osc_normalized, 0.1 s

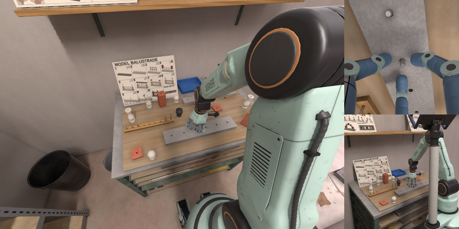R 392 -36 65, 0 0 -100, -74 67 0, 31, tips 0 -24 147, 20 11 147, -20 12 146. Base. Head -14 50. Camera 47 191 646, 62 -16 -77, -24 -97 0

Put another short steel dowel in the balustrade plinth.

[0.003, 0.012, 0.080, 0.000, 0.000, 0.000, 0.55, 0.000, 0.000, 0.000, 0.000, 0.000, 0.000, 0.000, 0.000, 0.000, 0.000, 0.000, 0.000, 0.000, 0.000]
